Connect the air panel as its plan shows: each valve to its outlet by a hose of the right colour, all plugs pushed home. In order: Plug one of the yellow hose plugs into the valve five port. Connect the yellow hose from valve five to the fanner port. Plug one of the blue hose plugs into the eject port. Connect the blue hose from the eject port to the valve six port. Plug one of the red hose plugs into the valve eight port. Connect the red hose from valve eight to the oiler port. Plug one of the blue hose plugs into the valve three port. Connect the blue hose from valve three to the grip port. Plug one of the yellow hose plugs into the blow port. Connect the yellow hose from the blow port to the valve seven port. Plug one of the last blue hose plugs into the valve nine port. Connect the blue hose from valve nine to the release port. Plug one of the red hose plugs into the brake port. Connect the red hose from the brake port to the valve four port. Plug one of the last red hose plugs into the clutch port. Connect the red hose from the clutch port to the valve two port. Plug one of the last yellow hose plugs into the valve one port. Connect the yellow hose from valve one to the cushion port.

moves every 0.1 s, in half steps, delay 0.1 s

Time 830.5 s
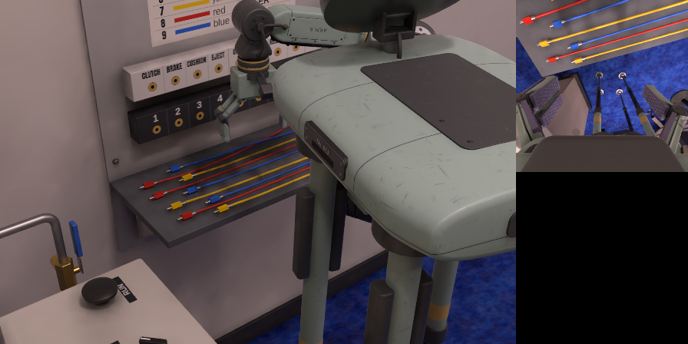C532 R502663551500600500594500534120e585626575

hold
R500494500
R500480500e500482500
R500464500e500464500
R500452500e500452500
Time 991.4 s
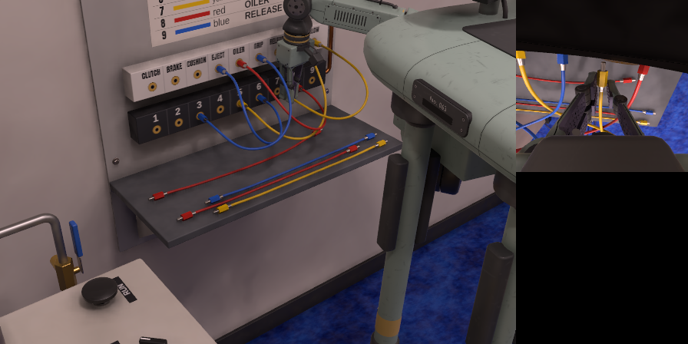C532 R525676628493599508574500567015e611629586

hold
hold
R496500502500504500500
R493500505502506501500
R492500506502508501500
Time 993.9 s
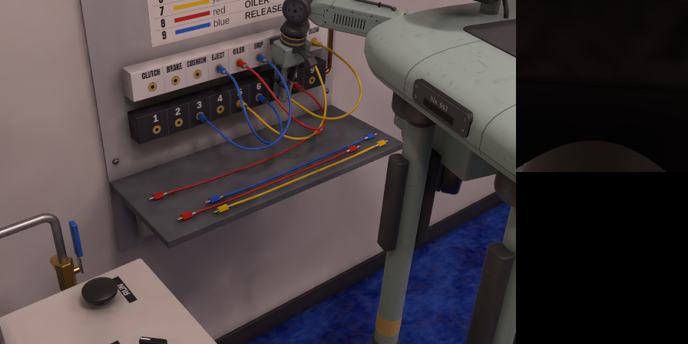C532 R521676633487598517578499563014e611630586

R501500498
hold
R501498498
hold
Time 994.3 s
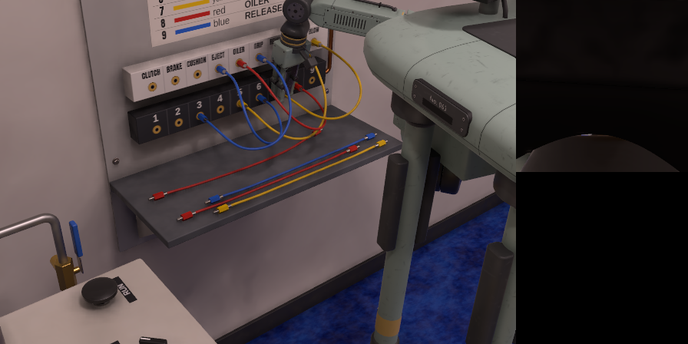C532 R521676632487598517578499563031e611630586

hold
hold
R506484492
R510464485
R515434479e511466486
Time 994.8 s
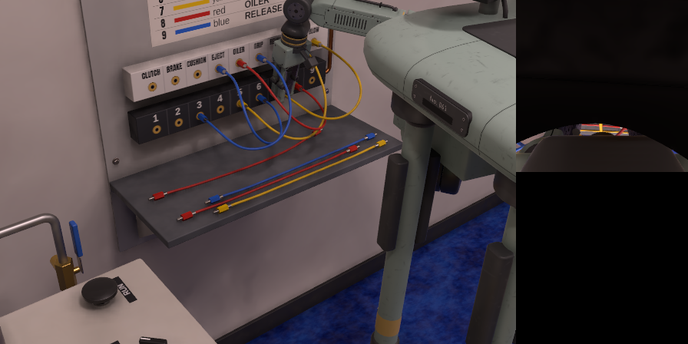C532 R522675632487598517578499563031e612629586

R519412477e507454482
R519398477498500499500e501446480
R519394480497502497500e495450481
R525394485e495452481
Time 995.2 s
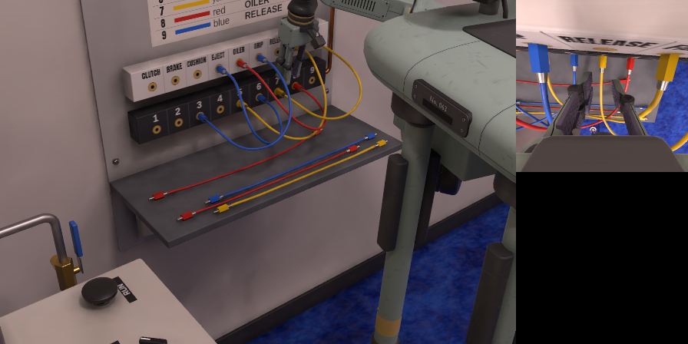C532 R525658627487598517578499563031e614621582

R536402491497502497500e502458478
R561418501e519468477
R582444513497502497500e536482475
R599474524497502497500e550498476
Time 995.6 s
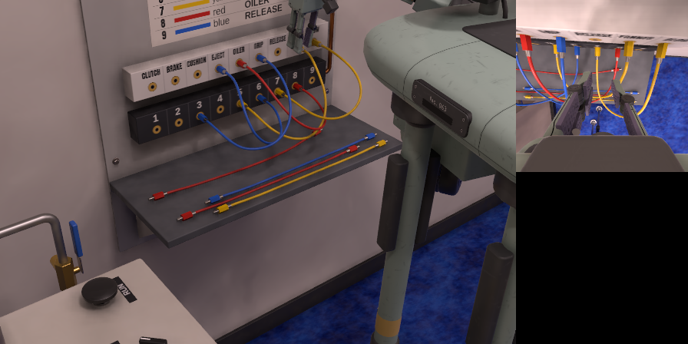C532 R533638625488598516579499562031e615612578

R604496528496502499500e553510479
R605518529497502497500e556522482
R604534531497502497500e556528482
R595550529497500497500e552532483
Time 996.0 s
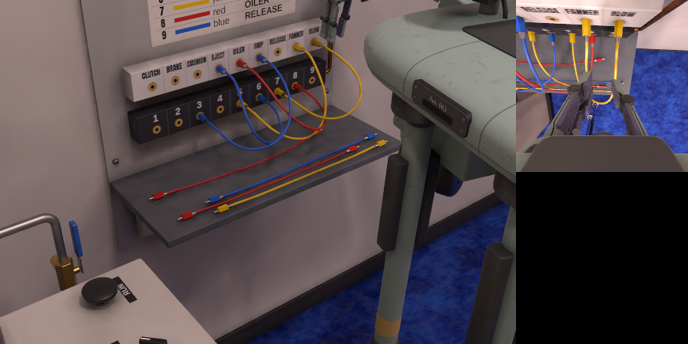C532 R555636631490598514579500561031e626614573

R588564528497502497500e551542485
R578578525497502497500e547546487
R566586520497502497500e541546487
R555596514e539548488
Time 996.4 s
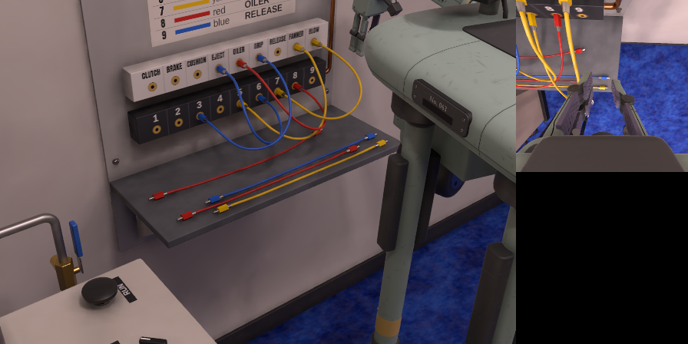C532 R573648636491599512580500560031e637622569

R545602511498502496500
R535606505
R526610500497502497500e528558492
R515610494e523550491
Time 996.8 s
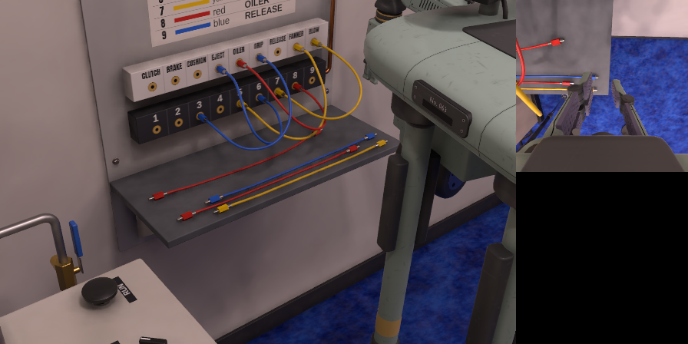C532 R583670639493599510581500559031e645634567

R509606489497504497500e518546491
R500586484498512499500e514540493
R494566482498522499500e508528496
R490538484499532502500
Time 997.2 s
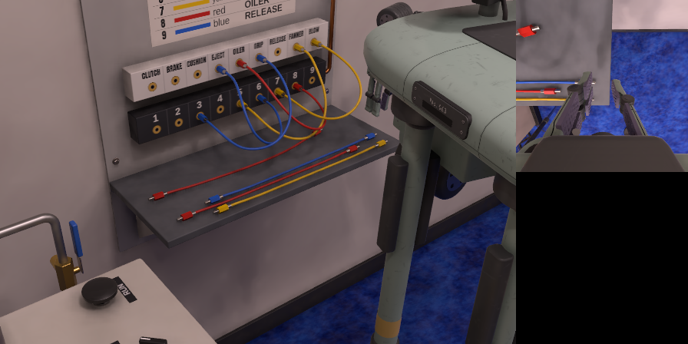C532 R585691637495600508583500556031e649644566

R490524487499538502500
R492512488499540502500
R492510488500540500500
R493506489500538500500e501496498
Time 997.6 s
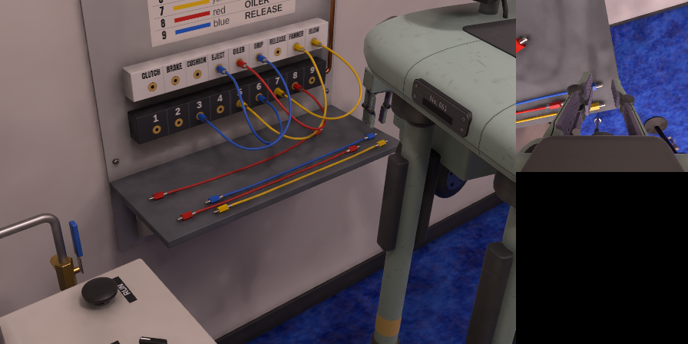C532 R583697634496600509594501533031e650646565

R490504490499538502500e500494500
R492502491499540502500e500494500
R492502491500538500500e495494503
R492502491500540500500e495492503
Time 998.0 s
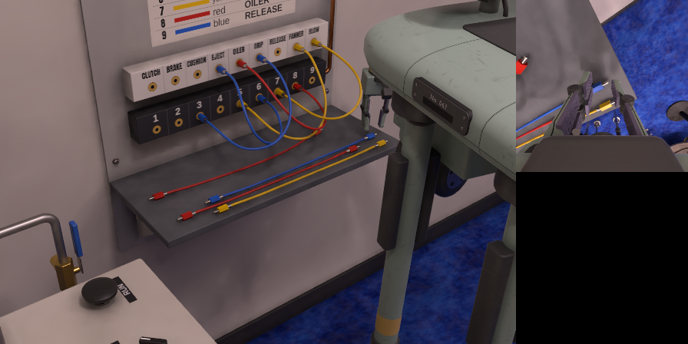C532 R582698632498600509600501505031e649645565

R491502492500540503500
R494500492500538503500
R494504492500538500500
R494502492500538500500
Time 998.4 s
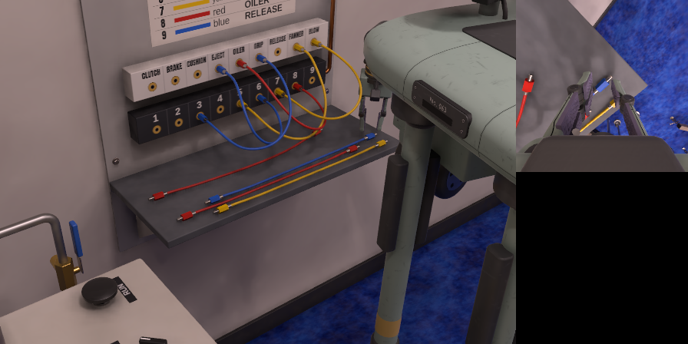C532 R580699630500600510597502477031e649645566

R494502492500540500500
R494500492500540500500e499492502
R494500492500538500500e493488505
R494500492502538501500e493492505
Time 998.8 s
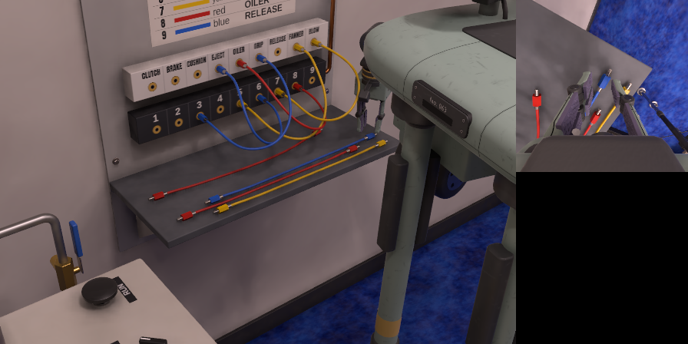C532 R579699628503600510587502450031e648644567

R494502492500540503500e493496505
R492500494500538503500
R492502494500534500500
R492500494500526500500
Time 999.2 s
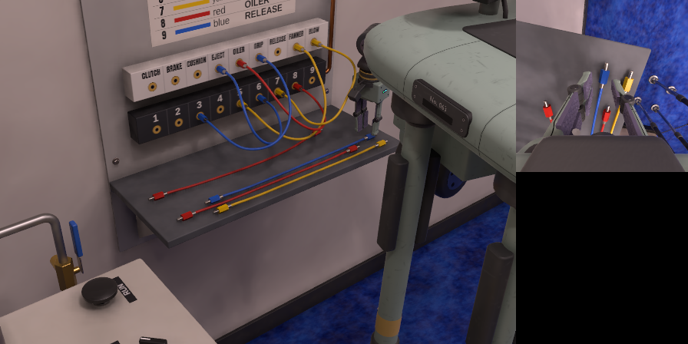C532 R577700627504599509570504429031e647643567

R495500493500520500500
R497500495
hold
hold
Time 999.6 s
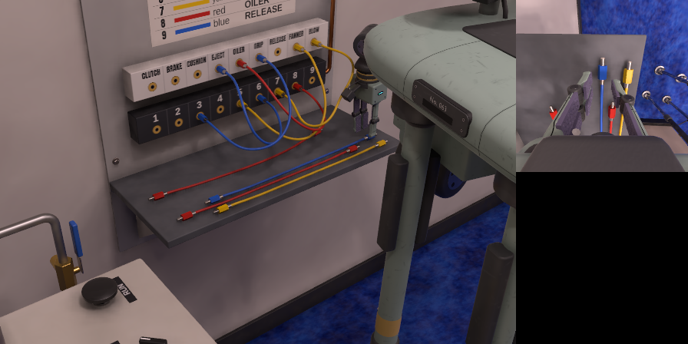C532 R576700625506599509559504419031e646642568

hold
R500508503496502499489
R500516503494504498500
R499520502494504498500
R500520500496504499500
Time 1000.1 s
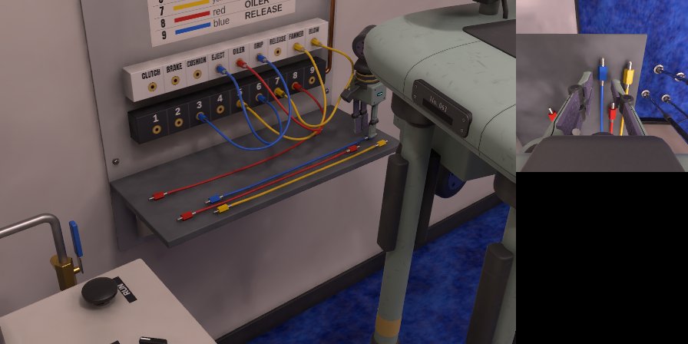C532 R576701626506600507558502418027e646643569

R502520501
R502516501
R500510500
hold
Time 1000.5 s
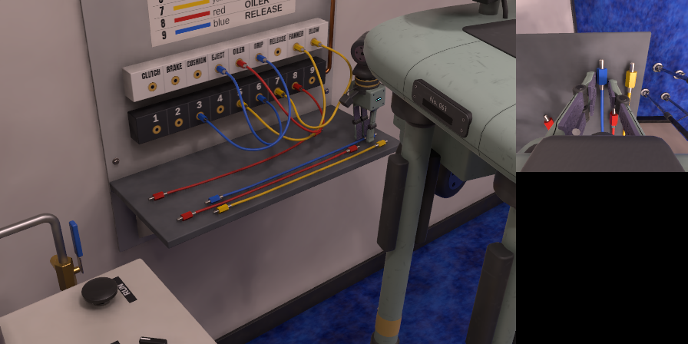C532 R576705626507600505556500417020e645645569

R500502500
R500502500498500499500
hold
R500502500498500499480
